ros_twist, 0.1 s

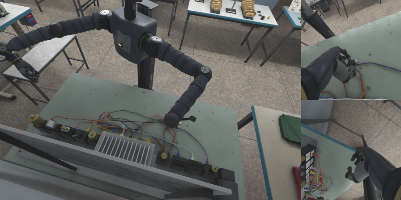R 656 -242 153, -24 91 -34, 9 -33 -94, 10, tips 18 29 107, 18 65 108, 6 43 74, -10 41 66, -22 40 59. L 270 584 69, -5 29 -96, 79 60 14, 5, tips 19 -33 106, 20 -59 108, 7 -46 62, -10 -43 56, -22 -42 50. Base. Camera 684 677 862, -46 -34 -82, -65 76 5

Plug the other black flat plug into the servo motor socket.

right_twist: {linear: {x: 0.000, y: 0.000, z: 0.000}, angular: {x: 0.00, y: 0.00, z: 0.00}}
right_gripper: {position: 0.011}
right_thumb: {thumb_x: 0.000, thumb_y: 0.000, thumb_z: 0.000}
right_index: {index_x: 0.000, index_y: 0.000, index_z: 0.000}
right_middle: {middle_x: 0.000, middle_y: 0.000, middle_z: 0.000}
right_ring: {ring_x: 0.000, ring_y: 0.000, ring_z: 0.000}
right_little: {little_x: 0.000, little_y: 0.000, little_z: 0.000}
left_twist: {linear: {x: -0.006, y: 0.020, z: 0.001}, angular: {x: 0.04, y: -0.05, z: -0.03}}
left_gripper: {position: 0.000}
left_thumb: {thumb_x: 0.000, thumb_y: 0.000, thumb_z: 0.000}
left_index: {index_x: 0.000, index_y: 0.000, index_z: 0.000}
left_middle: {middle_x: 0.000, middle_y: 0.000, middle_z: 0.000}
left_ring: {ring_x: 0.000, ring_y: 0.000, ring_z: 0.000}
left_little: {little_x: 0.000, little_y: 0.000, little_z: 0.000}
cmd_vel: {linear: {x: 0.000, y: 0.000}, angular: {z: 0.00}}
